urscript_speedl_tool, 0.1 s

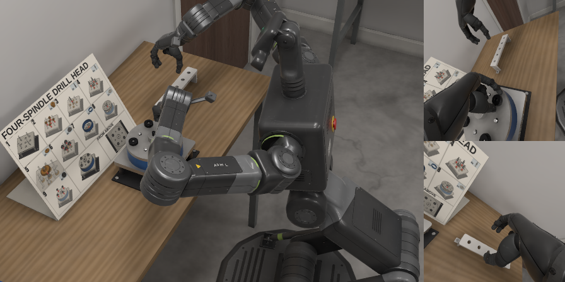R -143 1209 1633, 0 100 -1, -88 0 47, 59, tips 15 10 124, 24 84 125, 6 84 125, -10 40 66, -22 39 60. L -115 1259 1389, 0 100 0, 32 0 -95, 4, tips -2 -33 125, 31 -59 126, 7 -45 69, -10 -42 62, -22 -40 56. Camera 1391, 0 68 73, 100 0 0

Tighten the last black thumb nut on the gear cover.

speedl(in_tool([0.000, 0.000, 0.000, 0.00, 0.00, 0.00]), a=5) # right
rq_move(98) # right
set_thumb([0.000, 0.000, 0.000]) # right
set_index([0.000, 0.000, 0.000]) # right
set_middle([0.000, 0.000, 0.000]) # right
set_ring([0.000, 0.000, 0.000]) # right
set_little([0.000, 0.000, 0.000]) # right
speedl(in_tool([0.000, 0.000, 0.000, 0.00, 0.00, 0.00]), a=5) # left
rq_move(221) # left
set_thumb([0.055, 0.038, 0.007]) # left
set_index([-0.057, -0.035, 0.006]) # left
set_middle([0.000, 0.000, 0.000]) # left
set_ring([0.000, 0.000, 0.000]) # left
set_little([0.000, 0.000, 0.000]) # left
